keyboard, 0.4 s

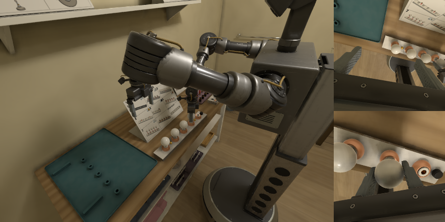R 120 637 792, 0 100 0, 18 0 98, 51. L -143 399 586, 0 100 0, 58 0 82, 110. Base. Camera 722, -4 59 81, 100 7 0

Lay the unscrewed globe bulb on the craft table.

R> r16 s1 x3
